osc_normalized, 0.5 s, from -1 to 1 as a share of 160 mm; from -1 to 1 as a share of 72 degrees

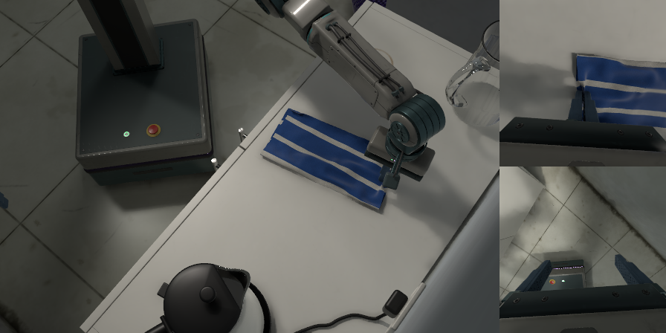R 599 -240 749, 0 0 -100, 0 -100 0, 110. L 684 635 815, 3 -11 -99, -58 -81 7, 2. Camera 1101 413 1839, -42 -4 -91, 10 99 -9

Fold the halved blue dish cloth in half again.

[0.000, 0.000, 0.000, 0.000, 0.000, 0.000, -1.00, -0.064, -0.092, 0.230, 0.043, -0.027, 0.001, 0.99]
